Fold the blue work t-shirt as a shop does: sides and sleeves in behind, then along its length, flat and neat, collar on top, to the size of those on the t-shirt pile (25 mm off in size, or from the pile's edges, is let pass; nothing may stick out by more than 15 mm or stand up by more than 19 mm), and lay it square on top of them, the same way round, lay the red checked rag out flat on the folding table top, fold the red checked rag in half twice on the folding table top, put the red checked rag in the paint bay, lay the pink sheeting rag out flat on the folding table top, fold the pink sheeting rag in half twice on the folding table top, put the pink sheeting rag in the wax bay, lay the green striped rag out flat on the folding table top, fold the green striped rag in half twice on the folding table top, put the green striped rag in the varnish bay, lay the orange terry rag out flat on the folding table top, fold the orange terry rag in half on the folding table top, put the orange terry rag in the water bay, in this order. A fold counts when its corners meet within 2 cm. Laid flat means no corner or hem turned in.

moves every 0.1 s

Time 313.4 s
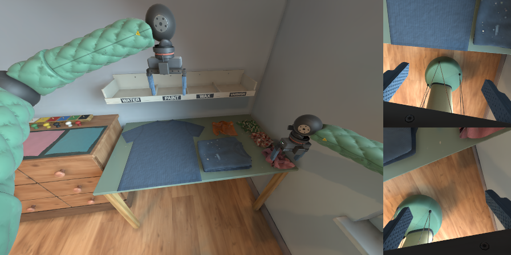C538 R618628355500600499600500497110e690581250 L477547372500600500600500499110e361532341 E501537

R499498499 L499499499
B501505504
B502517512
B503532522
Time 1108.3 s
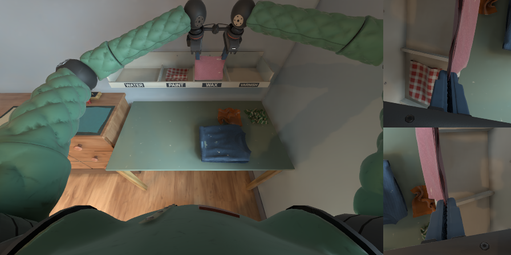C553 R542575433490591541491459591003e649532333 L509575434510591541491542410003e392560360 E500552

R506495524e489502510 L505494525502500500500
R506496525502500500500e487501511 L505496525502500500500
R507496526502500500500 L505497527503500500500
R507497528503500500500 L506498528503500500500
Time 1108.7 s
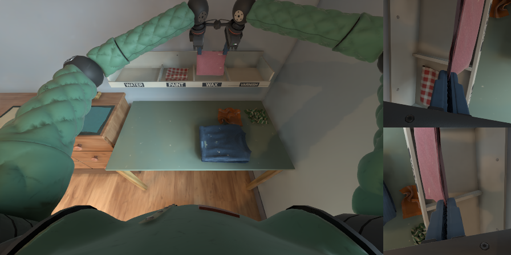C553 R546573445490590543491456590003e647531336 L512574446510589544491545411003e399558362 E500552

R506497530 L506497529
R505499530503500499500 L505499528502500500500e523498506
R503499528503500499500 L503499527504500500500e520498505
R502500526504501500500 L502499527504499500500e521497505
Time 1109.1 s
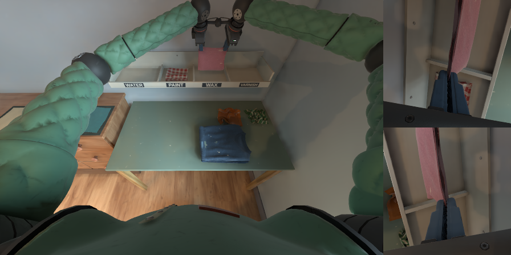C553 R548574458490588546491453588003e642532339 L514575459510588547491548413003e405556364 E500552

R502501526505501500500 L501500528504499500500e523500505
R503501527505500500500 L501501528505500500500
R502503526505500500500 L501504527506500500500
R500505525505500500500 L500506526506500500500
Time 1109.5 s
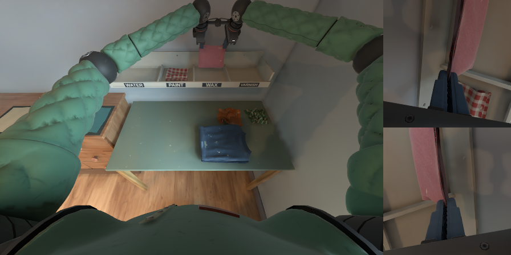C553 R549576470490585552492447585003e637534343 L516576472510585553491553416003e412556365 E500552

R500506524506500499500e480508514 L500506524506500500500
R500506523506500499500 L500505520505500500500
R499504519505500500500 L499504517505500500500
R499504515504500500500 L498503515504500500500
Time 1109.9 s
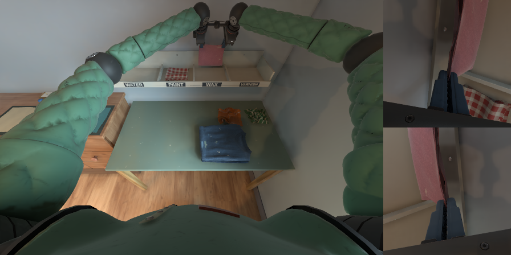C553 R550579480490581558491441581003e633536346 L516579481510581558491559420003e416557365 E500552

R499503512503500500500 L498503513503500500500
R498503512502500500500 L499504512503500500500
R498504511502500500500 L499505511503500500500
R499505510503500500500 L498504511e519501502
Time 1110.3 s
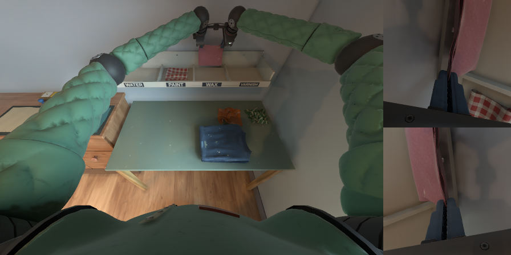C553 R549582486490579561491439579003e630538348 L516582487510579561491562422003e419558366 E500552

R499504509503500500500 L498504509502500499500
R499503507 L499503506503500499500
R499503504502501499500 L498504503
R498501502 L498501502502500500500
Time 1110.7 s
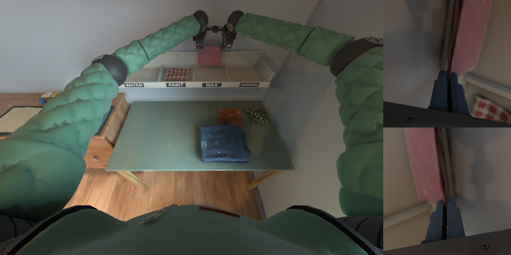C553 R550585489491577563492436577003e628540349 L516584490510577563491564424003e420559366 E500552

R498499500501500500500
hold
R499498498 L499498498
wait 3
R499498498
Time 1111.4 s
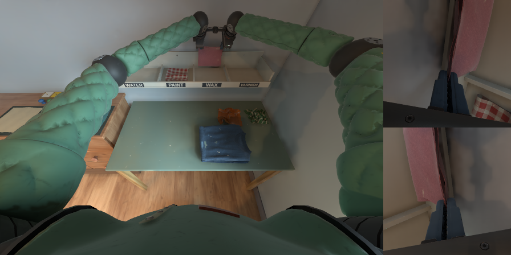C553 R550585490490577563492436576003e628541349 L516585490510576564491565424003e420559366 E500552

R500498498 L500498498
hold
hold
hold
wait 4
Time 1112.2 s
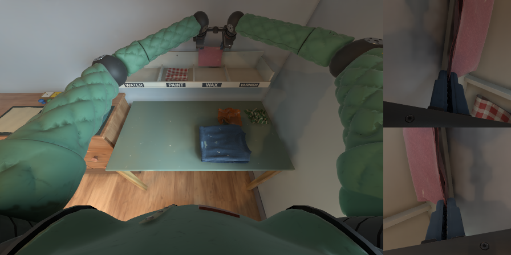C553 R550585490490577563492436576003e628541349 L516585490510576564491565424003e420559366 E500552

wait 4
R499501498 L499500499
R499504498 L499504499
R499506498501500500500 L499507498501500500500
R499508498 L500509497
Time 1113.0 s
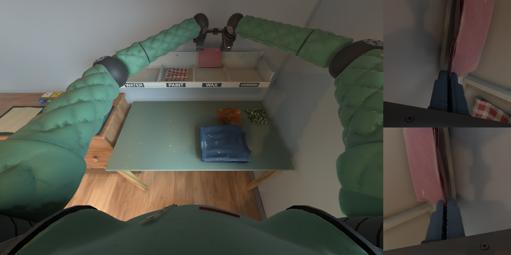C553 R550587489490577564492436576003e629542349 L517587490510576564491565425003e420561366 E500552

R499507497502500499500 L500508496501500500500
R499505495 L500505495501500500500
R499503489501500500500 L499503490502500500500
R499502484501500500500 L498503484
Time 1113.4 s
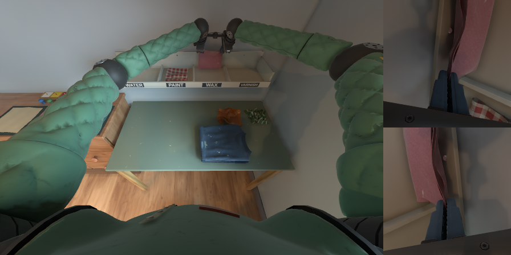C553 R550591487491575565491434575003e631544347 L517591488510575566491566426003e418563365 E500552

R499502482501500500500e502506499 L498503482
R498502481e502505499 L499503482501500500500
R499504482e501506499 L499504482
R500506483e502506499 L500505482
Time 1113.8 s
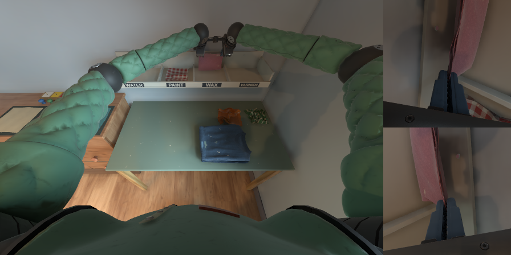C553 R550592480491575566491433574003e636544344 L517593481510574567491568427003e413566364 E500552

R499507483e501507500 L500506483
R499507483 L498506484
R498508484500500500500 L498508483
R498508485 L499508483e501506499
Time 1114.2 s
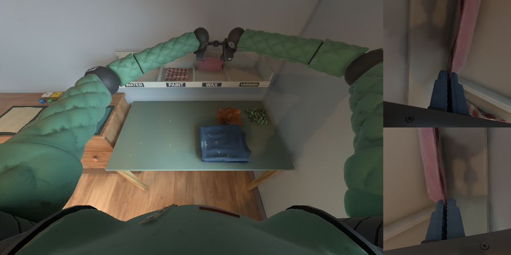C553 R550596474491575566492433574003e640545341 L517596474510574567491568427003e409568363 E500552

R498510485 L499509484
R499510486 L498508487
R499511486 L499511487
R499511486 L500511487
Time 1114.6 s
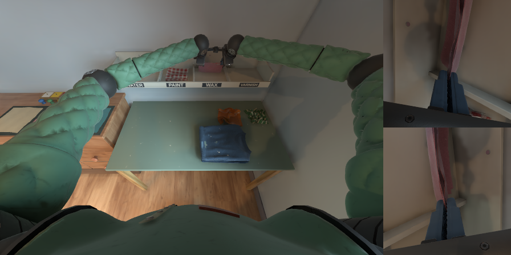C553 R550601468491575566492433574003e643548339 L517601469510574567491567427003e405571362 E500552

R499512487 L500512487
R500513488 L499513487
R499513488 L499513488
R498512490 L499512490
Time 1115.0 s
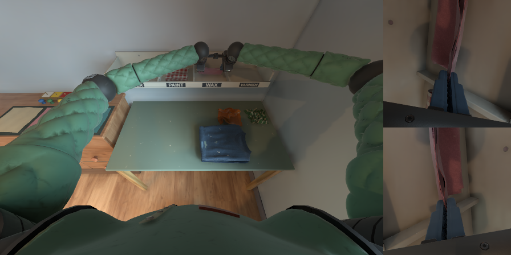C553 R550608463491575566491433574003e646551337 L517607464510574567491567427003e403575360 E500552

R498512491 L499513492
R498512492 L500513493
R499512493 L499511494
R500511494 L499510494
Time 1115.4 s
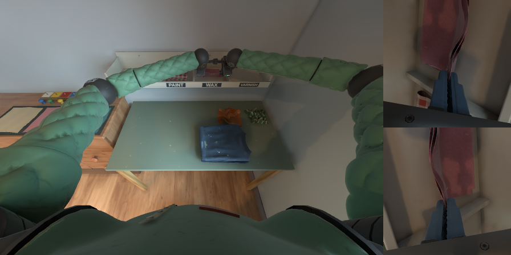C553 R550614460491575566491434574003e647554336 L517613461510574567491567427003e403579359 E500552

R499509495 L499509495
R499508495 L499509495
R499508496e493506505 L498508496
R499507497e493505505 L499507496
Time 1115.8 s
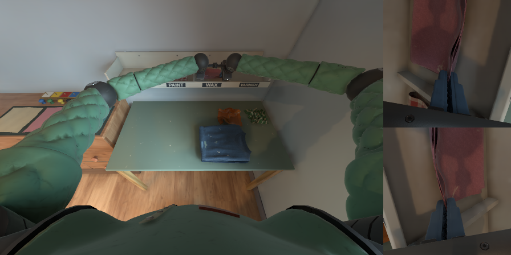C553 R550619459491575566492433574003e647556336 L517618460510574567491567427003e402582358 E500552

R499505497e493506505 L499505497
R499503498e493507505 L499504498
R499500499e492505506
Re493502506
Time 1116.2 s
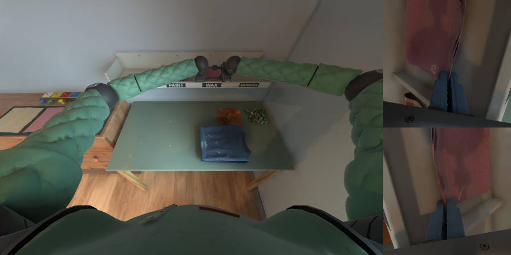C553 R550621458491575566491434574003e647557336 L517621459510574567491567427003e402583358 E500552

Le507501502
hold
hold
hold
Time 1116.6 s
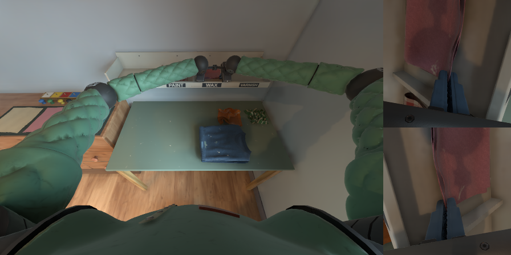C553 R550621458491575566492434574003e647556336 L517621459510574567491567427003e402582358 E500552

hold
R499499497 L499499498
R499499496500500500514 L499499497500500500514
R499498497500500500505 L498498496499500500505
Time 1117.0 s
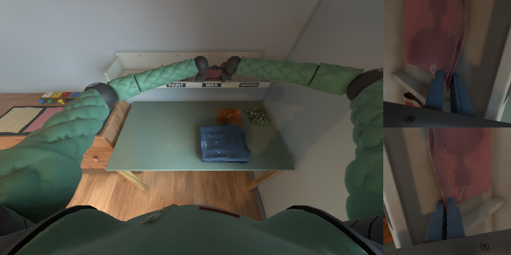C553 R550621458491575566492434574005e647556335 L517621459510574566491567426017e402582358 E500552

R499497497500500500513 L498497496499500500506
R499495496499500500500 L499495497499500500500
R498494496497500500512 L499494496498500500512
R498493494495500500500 L499494494495500500500
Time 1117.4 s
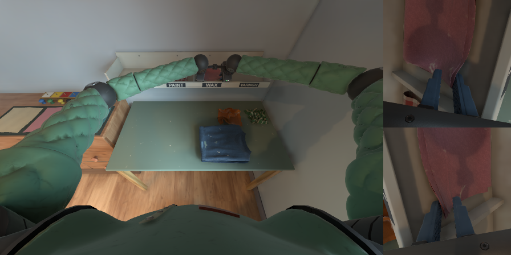C553 R550620457490577563492436576019e647555335 L517620457510576564491565424018e401582358 E500552

R499494491493500500500 L499494492493500500500
R499493491493500500500 L499492492493500499500
R499490492493500499504 L499490493493500499504
R498486493492500499500 L499486494492500500500
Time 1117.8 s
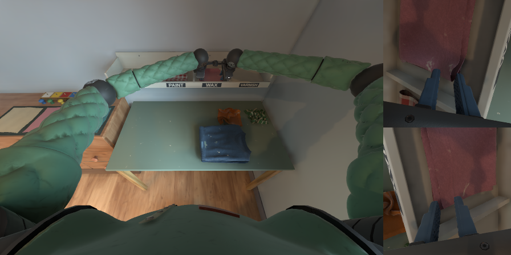C553 R550617454491583555491445583023e647552336 L517617455510583555491556418022e402580359 E500552

R498483494492500500500 L499482494492500500500
R499479495492500500500 L499479494492500500500
R500476495493500500504 L498477494493500500505
R499475493494500500500 L498476493494500500500
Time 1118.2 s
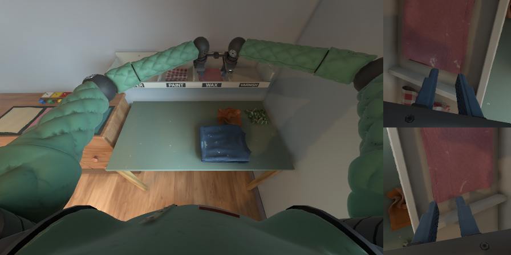C553 R550608452491589545492454588027e646547337 L517608453510588546491547412027e404575360 E500552

R498475491495500500500 L499476492495500500500
R498473490495500500500e492490506 L500473490495500500500e511487506
R498473489495500500504e492489506 L500472489495500500503e509486505
R498476491496500500500 L499476490496500500500
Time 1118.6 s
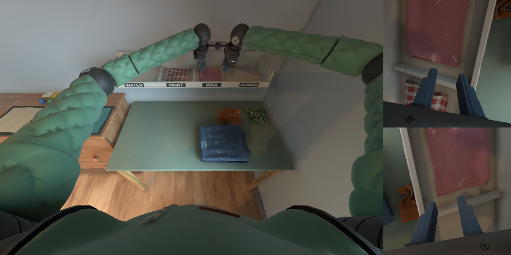C553 R550597448490592539492461592031e646541337 L517597449510592539491540409030e404569362 E500552

R499483493497500500500 L499481492497500500500
R499490496 L499490495
hold
L499499499
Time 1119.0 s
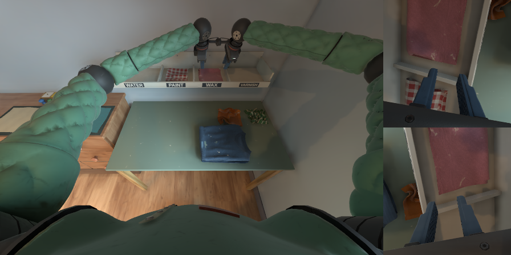C553 R550594447490592537492462592031e646540337 L517594448510592537491538408030e404566363 E500552

hold
hold
B497508500
B492521500
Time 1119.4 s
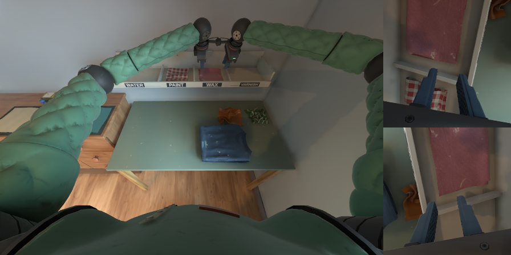C553 R549595446490592537492463592031e645539336 L516594447509592537491538408030e403566362 E500552

R494497497500500499500 B488534499
B485544499
B483551499
B482551500
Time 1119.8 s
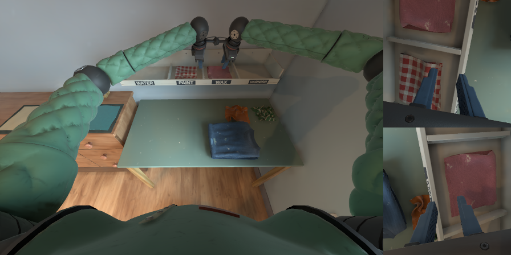C553 R547593445491592537491462592031e646538337 L514593446510592537491538408030e402566361 E500552

B483547501
B486538502
B491523501
hold
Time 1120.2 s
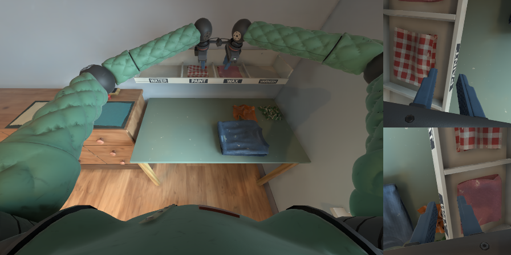C552 R552594448491593537492463592031e651540338 L519593449510592537491538408030e410566365 E500552

hold
hold
hold
hold
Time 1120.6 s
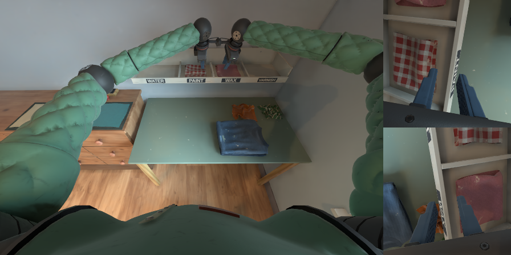C553 R549595446490593536492463592031e644539335 L516594447509592537491538408030e402566361 E500552

hold
hold
hold
hold
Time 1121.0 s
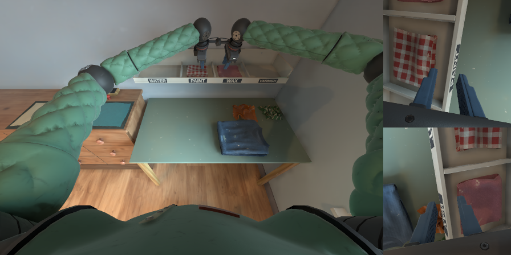C553 R551594447491593537492462592031e647539337 L517593448510592537491538408030e406566363 E500552

hold
R507499492500500497500 L495499493501496500500
R512498483501500494500 L487498485501492499500
R520497476501501491500 L481499478502489498500
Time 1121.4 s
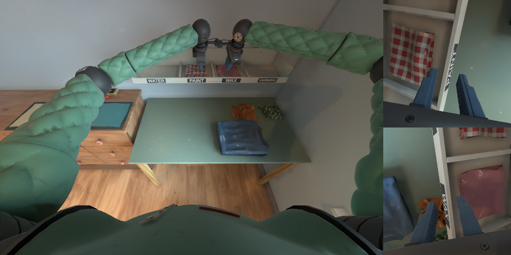C553 R554594442496593537490462592031e648539334 L514594444507592539499539408030e401567361 E500552

R526499473500501489500 L479501475503486498500
R532502474500501488500 L477504474503484498500
R535505477500501489500e511496489 L478506475502484498500
R538510478499500488500 L478508475503484496500
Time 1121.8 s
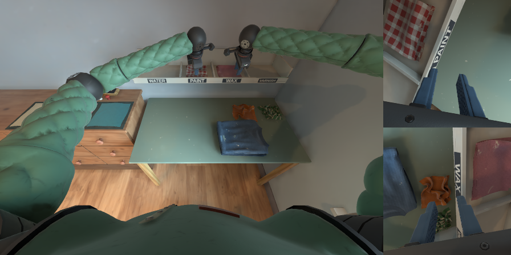C553 R569596433512592538485464592031e657536328 L505596434501590544522543412030e393572358 E500552

R538511479497497488500 L478508476504485495500
R537514480496495488500 L475511477505486493500
R536517481496495488500 L475512478506487492500
R536522481495495487500e507504492 L473515478506486492500
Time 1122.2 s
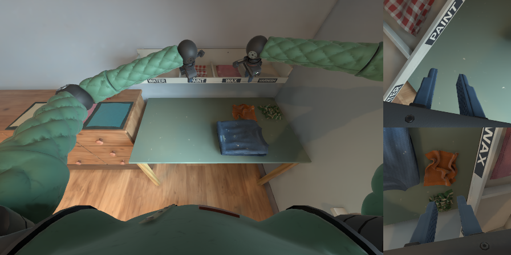C553 R586604424526590534472473592031e663537320 L494602424500586552544546423030e380580351 E500552

R535525483495494488500e506505494 L474516479506486493503e477519482
R536528486496494488500e505510495 L475519480505487493500
R537531488496495488500e504510496 L477519480505487492500
R536534490495494488500e502510498 L478521479506487492495
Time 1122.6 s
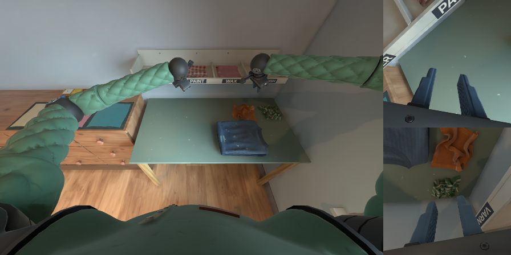C553 R603618419539587531460486591031e668539315 L484611415499581559564546438033e369588342 E500552

R533533494495494489500e498511503 L479519480506488493500
R532534498495495491500 L479519480506489492500
R529536500494496493500 L481521480506490492500
R530539500494496494500 L481523479506490492500
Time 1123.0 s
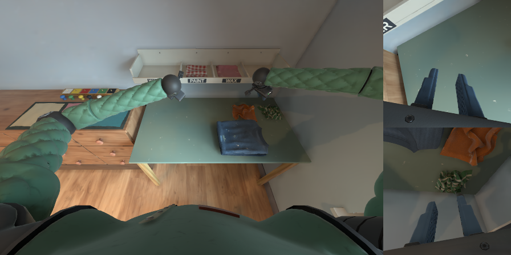C553 R617635419548584527452499588031e669544313 L476620407498575566579542455028e360598331 E500552

R529541501494496494500 L481522480506490492500
R530542502494496494500e490515513 L482523480506490491500
R528541504495496494500e488515515 L484522480505490491503
R527540505495496494500e486517517 L485521481505490492500
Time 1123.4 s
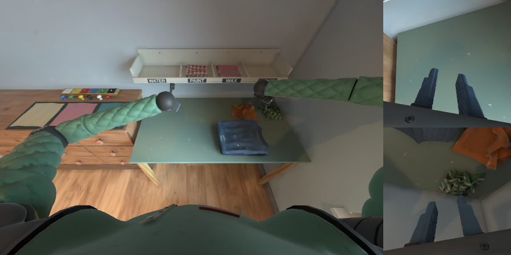C553 R631654420554581522448512584031e668550316 L469630399497570571589534471031e353607319 E500552

R525540503494496494500e486518516 L486520483506490492500
R521535504494496494500e484518518 L489519484506491492495
R519530505495496495500e483517519 L491517485506491492500
R516526507496497496500 L492516487505493493500
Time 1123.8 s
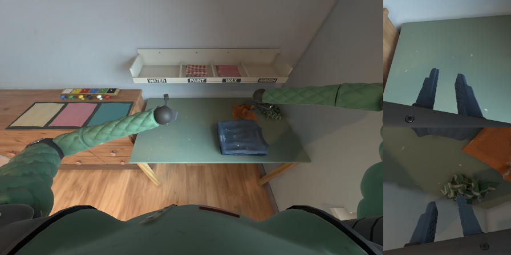C553 R640669423559579518444523580031e663555321 L465639392495564576596524486026e349614309 E500552

R516525507497498498500 L494514488503495495500
R515524509498499499500 L495514489503496495500
R515524511498499498500 L496514489503496495500e498508489
R514522513498499498500 L495513489503496495500
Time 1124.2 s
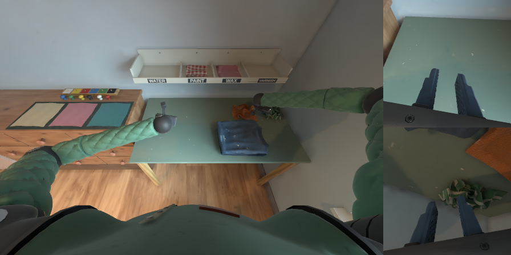C553 R647681428561578516444528578031e658562325 L463645388494561579598517494026e347619303 E500552

R512521513498499498500 L496511490503496495500
R511518513498499499500 L496510491503496495500
R510517513498499499500 L497509492503495495500
R510515514498498498500 L497508492503495495500
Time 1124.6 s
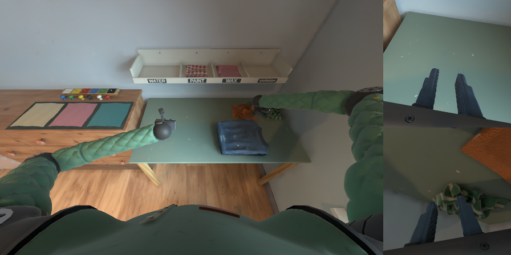C553 R653690434562577514443532576031e652569330 L462650385493558581599510501026e347623297 E500552

R507515514498498498500 L498508493503496495500
R505510513e475516518 L498506494502497496500
R502506508499500499500 L498503496502498497500
R500500504 L498501498
